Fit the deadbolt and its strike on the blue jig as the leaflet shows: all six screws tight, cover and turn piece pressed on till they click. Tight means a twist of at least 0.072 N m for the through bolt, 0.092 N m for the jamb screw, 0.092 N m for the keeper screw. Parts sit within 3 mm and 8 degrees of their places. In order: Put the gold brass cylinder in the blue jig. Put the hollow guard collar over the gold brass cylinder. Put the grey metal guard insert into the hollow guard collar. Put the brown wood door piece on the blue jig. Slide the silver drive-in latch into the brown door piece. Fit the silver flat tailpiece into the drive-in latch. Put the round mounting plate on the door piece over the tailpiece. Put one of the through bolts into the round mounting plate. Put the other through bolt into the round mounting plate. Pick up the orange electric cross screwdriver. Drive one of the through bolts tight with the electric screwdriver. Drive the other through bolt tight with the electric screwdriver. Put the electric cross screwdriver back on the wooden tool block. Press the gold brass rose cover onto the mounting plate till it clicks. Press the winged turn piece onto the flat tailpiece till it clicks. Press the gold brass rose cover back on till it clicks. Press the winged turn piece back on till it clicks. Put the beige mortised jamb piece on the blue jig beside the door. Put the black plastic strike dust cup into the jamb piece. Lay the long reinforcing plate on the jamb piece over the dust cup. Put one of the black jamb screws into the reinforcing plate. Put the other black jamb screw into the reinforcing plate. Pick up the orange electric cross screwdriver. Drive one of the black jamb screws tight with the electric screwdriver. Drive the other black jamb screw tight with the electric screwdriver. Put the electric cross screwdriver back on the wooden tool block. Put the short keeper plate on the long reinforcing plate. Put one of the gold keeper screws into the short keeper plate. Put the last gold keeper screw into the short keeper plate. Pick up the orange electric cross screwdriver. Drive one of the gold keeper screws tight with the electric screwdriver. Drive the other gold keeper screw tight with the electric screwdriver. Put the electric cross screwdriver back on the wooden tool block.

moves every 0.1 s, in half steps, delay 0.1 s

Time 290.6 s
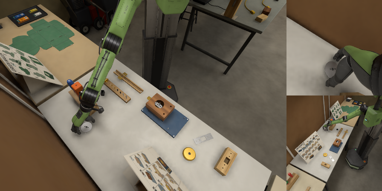C558 R421699323500600500425500434078t515501625i523593626m506593625r490540566e462624405

hold
hold
hold
hold
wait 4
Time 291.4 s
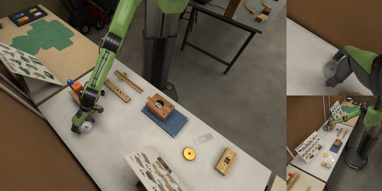C558 R421698323500600500425500434078t515501625i523593626m506593625r490540566e462624405

R500502500
R500504500
R501506502
R501508502
R500506500500500500500
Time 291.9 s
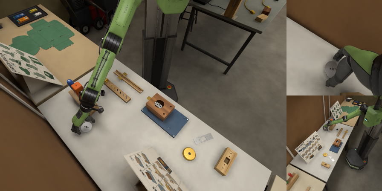C558 R421699323500600500425500433078t515501625i523593626m506593625r490540566e462623405

hold
hold
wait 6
R501502502
R500504500500500500500
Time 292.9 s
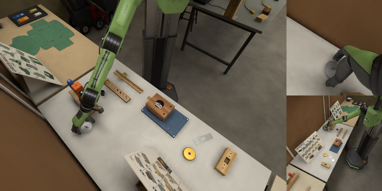C558 R421700323501600500425500433078t515501625i523593626m506593625r490540566e462623404

hold
hold
hold
hold
hold
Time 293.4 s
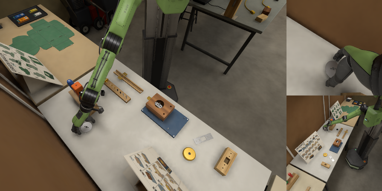C558 R421700323501600499426500433078t515501625i523593626m506593625r490540566e462623404

Rm500501500
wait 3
Rt500502500i500499500m500497500
Rt500510500i500491500m500489500
Rt500511500i500490500
Rt500503499i500492499m500495500
Rt500502499i500498499m500497500
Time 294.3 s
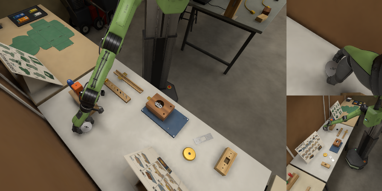C558 R421700323501600499426500433060t515509624i523583625m506584625r490540566e462623404

Rt500503500m500497500r500500499
Rt501519499i500492500m500489499r500500497
Rt502530495i499486499m500484497
Rt502524496i499489499m500486497r500500497
Rt501519497i499491499m500489498r500500497
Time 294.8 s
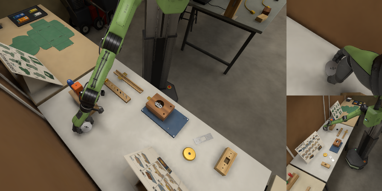C558 R421700323501600500426500433054t515512624i523582625m506582625r490540564e462622403

Rt501512499i500494500m500491499r500500497
Rt501509500i500496500m500493499r500500497
Rt501506500i500497500m500495499r500500497
Rt501505500i500498500m500496500r500501498
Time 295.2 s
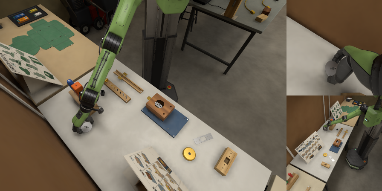C558 R421700323501600500425500433056t514511624i524582625m506582625r490540560e462622403

Rt501504500i500499500
Rt501503500m500497500r500501501
Rr500500503
Rt501503500i499500500
Ri499499500r500500503
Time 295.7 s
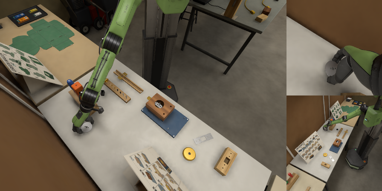C558 R421700323501600499426500433057t515510624i524582625m506582626r490541561e462622403

R501496502t501505500e500496500
R501488502t501507500i500498500m500496500r499500500e500486500
R500480500t500507500m500496499r500500498e500480500
R502484499t500504500
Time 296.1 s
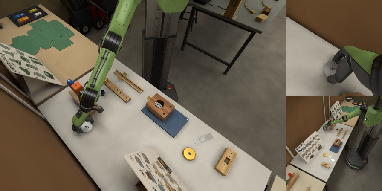C558 R421698323501600500426500433050t516515625i523581625m506579625r490541561e462620403

Rt499498500m500502500r500500502
Rt499495500i501501500m500504501r500499505
Rt499496500
Ri500501500m500502500r500500503
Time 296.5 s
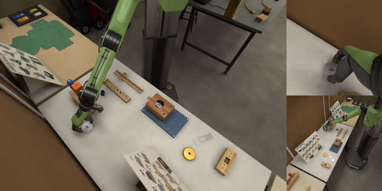C558 R421697323501600500425500433054t515512625i524581625m506582626r490540565e462620404

hold
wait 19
Rt500499500i500501500
Rt500491500i500509500m500509500
Ri500509500
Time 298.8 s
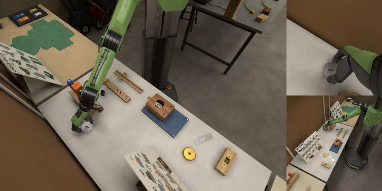C558 R421697323501600500425500433057t515511625i523583625m506583625r490540566e462620404

hold
hold
hold
hold
R500504500
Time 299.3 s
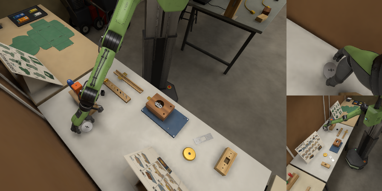C558 R421697323501600500425500433073t515503625i523591625m506591625r490540566e462620404

R500512500e501508497
R500520500e500518500
R501518502
hold
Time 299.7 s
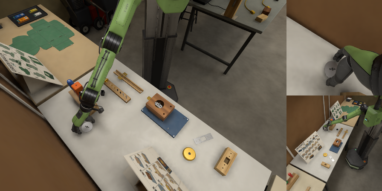C558 R421700323501600499426500433073t515503625i523591625m506591625r490540566e462622404

hold
hold
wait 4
Rt500506500i500494500m500493500
Rt500501500i500499500m500499500
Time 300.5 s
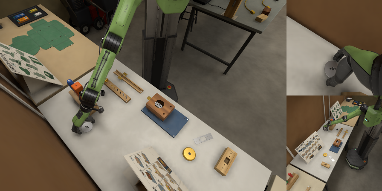C558 R421700323501600499426500433073t515503625i523591625m506592625r490540566e462622404

Rt500512500i500494500m500493500r500500498
Rt501526497i499488499m500487498r500500497
Rt503538493i499480499m499481497r500500497
Ri499483498r500500497
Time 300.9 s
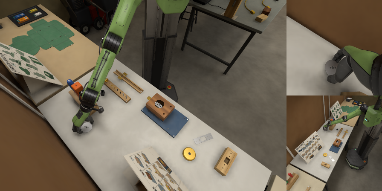C558 R421700324501600500426500433054t515514624i523584625m506584625r490541563e462622404

Rt503533491i499479497m500481496r500500497
Rt503530493i499480497m500483497r500500497
Rt502526495i499484499m500486498r500500497
Rt502521497i498487499m500490499r500501497
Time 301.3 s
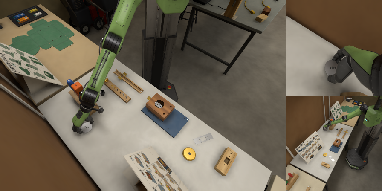C558 R421700323501600500425500433053t514514624i524582625m506582625r490541560e462622403

Rt502515498i498491499m500493499
Rt502509499i499493499m500495499r500501498
R500502500t502506500i499495500m500497500r500501498
Rr500501499
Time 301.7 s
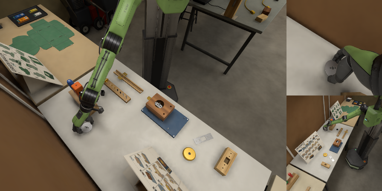C558 R421700323501600500426501433056t515512624i524583625m506582625r490542557e462622403

Rt502513499i499493500m500495500
Rt502520497i499490499m500492499
R500500500t502525496i499487499m500489498
R500492500t502523496e499496503
R500484500t502521497m500490498r500501499e500486500
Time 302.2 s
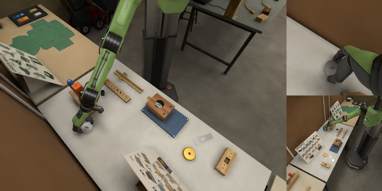C558 R421700323501600500426500433054t515513625i523583626m506582625r490543556e462622403

R501482502t501517497i500490499e500482500
Rt500509498i500493499m500495499
Rt500506499i500495499m500497500
Rt501504500i499497500m500498501r500499501
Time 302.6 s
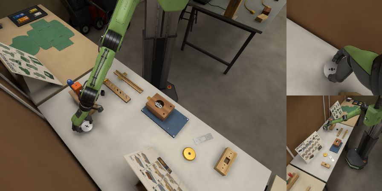C558 R421697323501600500426501433046t515517624i524578625m506578625r490544556e462619404

R499498498t501503500i499499500m500499500r500499502
Rt501502500r500499503
Rt501501500i500499500m500500499r500499503
Rt500495500i501503500m500503500r500499506
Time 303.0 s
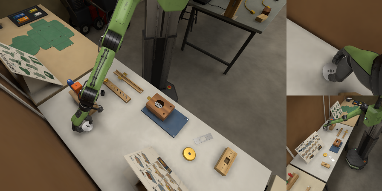C558 R421697323501600500426500433044t515518624i523577625m506577625r490542558e462619404

Rr500499506
Ri500502500m500502501r500499505
Rr500499503
hold
